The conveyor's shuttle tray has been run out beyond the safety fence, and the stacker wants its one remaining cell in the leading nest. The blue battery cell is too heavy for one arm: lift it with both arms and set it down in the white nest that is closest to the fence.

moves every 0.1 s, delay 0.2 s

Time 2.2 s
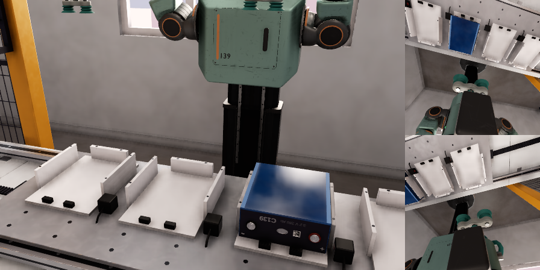C524 R430519463500600500404500529040e445454536 L529514424500600501405500530040e579453488

hold
R505503498500502500500 L502503501500502500500
R510507495500504500500 L504508500500504500500
R519514490500508499500 L508515500500507500500
R527520485500512499500 L511521499500511501500
R535526481500514499500 L514527498500514501500
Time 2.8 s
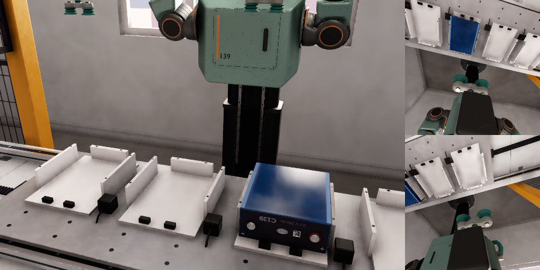C524 R433521461500600500406500533040e444455534 L530516424500600501406500534040e580452488

R540529479499516498500 L516532497500516501500
R541530478499517498500 L517533498499518500500
R540531478499517498500 L517533498499518500500
R541531478499517498500 L517534498500518501500
R541530477500518498500 L517535498500518501500
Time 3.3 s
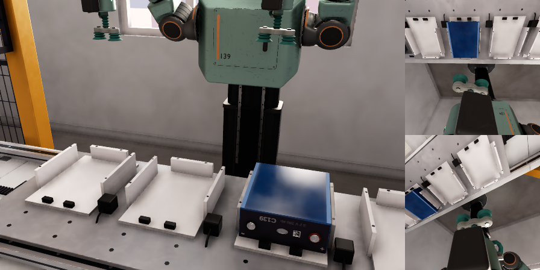C524 R452536451502600500419502558040e441462521 L538532423499600500419500559040e584453485

R542531476500518498500 L517534497499518501500
R541532477499517498500 L517533498499517500500
R541532478499517498500 L517533499500517500500
R540531479499517498500 L517533499500518501500
R541531479499517498500 L517534499499518501500
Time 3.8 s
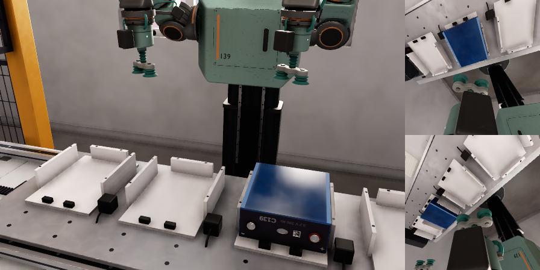C524 R474553438504600499441504581040e446472502 L547551422498600500443499582040e585456479

R542530479499517498500e518527468 L517534499499518501500
R543531479499518498500 L517534499500518500500
R542531479499518498500 L517534499500517500500
R541532478499517499500 L517534499499517500500
R541532476499517499500 L517534499499518501500e502515480
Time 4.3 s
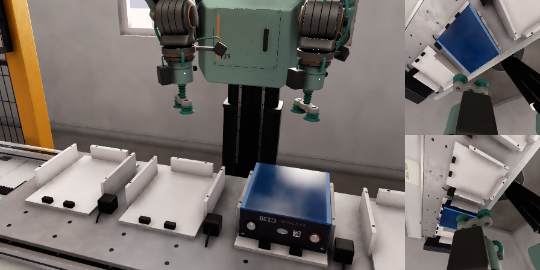C524 R496569427507600497470505595040e458486486 L556569421497600501473499596040e584461471

R541533477499517498500 L517534499499518501500
R540533477499518498500 L516533499500517501500
R535531479499518499500 L513531499500517500500
R530528482499518499500 L510529499499517500500
R524525486499516498500 L508524499499516501500
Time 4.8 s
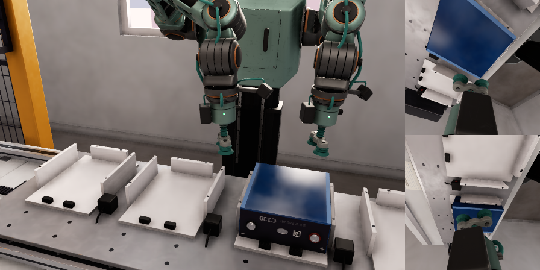C524 R517586415508600494502506600040e478504474 L565587421496600501505499600040e583470460

R519522489498514499500 L506518500499513501500
R513516492498511499500 L504512500500509500500
R508510496499507499500 L502507500500505500500
R503504499 L501503500
hold
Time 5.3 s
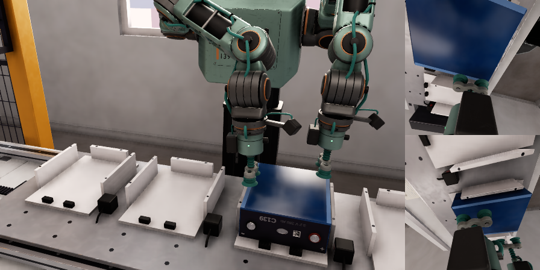C524 R528598409508599491528506596040e488515471 L568598420495600502529500596040e582476455

R500499500
hold
R500500500500500500460 L500501500500501500460
R500504499 L500505500
R500509499 L499509500
